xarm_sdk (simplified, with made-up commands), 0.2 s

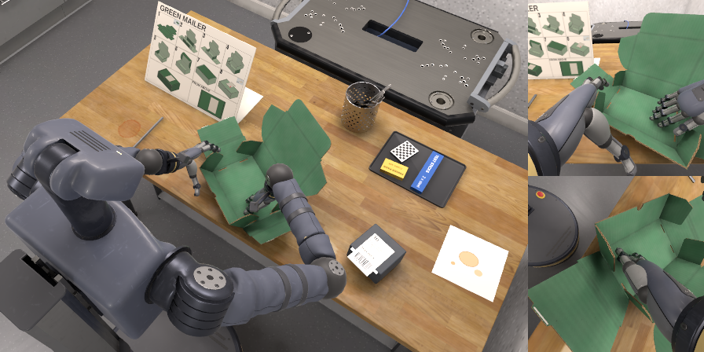R 473 -108 786, -2 -44 -90, 5 90 -44, 29, tips 56 104 74, 26 139 103, 5 157 97, -18 144 98, -40 123 85. L 450 111 865, 18 -53 -83, -95 -32 0, 96, tips 15 36 106, 21 -130 107, 3 -132 106, -11 -136 99, -30 -124 85. Base. Camera -102 -491 2063, 45 32 -83, 59 -81 0
right.set_servo_cartesian([473.4, -108.2, 786.0, -153.8, 0.4, 176.9])
right.set_gripper_position(258)
right.move_thumb(55.8, 103.9, 74.2)
right.move_index(26.1, 138.7, 102.7)
right.move_middle(4.6, 157.5, 96.8)
right.move_ring(-18.0, 144.5, 97.8)
right.move_little(-39.7, 122.6, 84.9)
left.set_servo_cartesian([449.6, 110.7, 865.0, -180.0, -33.8, -71.4])
left.set_gripper_position(850)
left.move_thumb(15.3, 36.4, 105.9)
left.move_index(21.0, -129.8, 106.5)
left.move_middle(2.9, -132.1, 106.2)
left.move_ring(-10.5, -136.3, 99.3)
left.move_little(-30.2, -123.7, 85.0)
base.move(0.0, 0.0, 0.0)

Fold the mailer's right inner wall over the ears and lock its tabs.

right.set_servo_cartesian([472.3, -108.7, 779.5, -151.9, -0.1, 176.9])
right.set_gripper_position(242)
right.move_thumb(55.3, 104.8, 74.3)
right.move_index(27.2, 143.0, 97.3)
right.move_middle(4.3, 152.9, 102.0)
right.move_ring(-18.0, 144.2, 98.0)
right.move_little(-39.9, 123.1, 85.1)
left.set_servo_cartesian([451.2, 111.3, 863.2, -180.0, -33.9, -71.3])
left.move_thumb(15.5, 36.0, 106.6)
left.move_middle(3.2, -131.2, 107.1)
left.move_ring(-12.6, -131.9, 103.2)
left.move_little(-30.5, -124.7, 83.5)
